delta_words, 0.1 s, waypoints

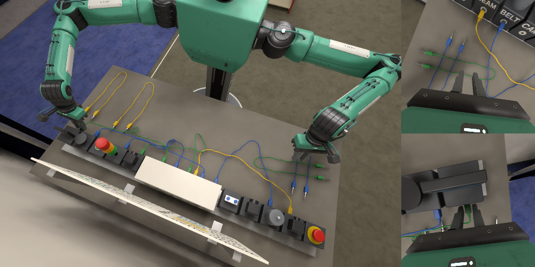R -533 754 364, -8 97 -22, -93 0 37, 21. L 393 678 197, -2 96 -26, -100 0 9, 21. Base. Camera 819, 2 91 40, 100 -2 0

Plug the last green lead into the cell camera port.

R up 19 away 1 tipaway 0 L right 53 down 16 near 1 ccw 33 B500500500
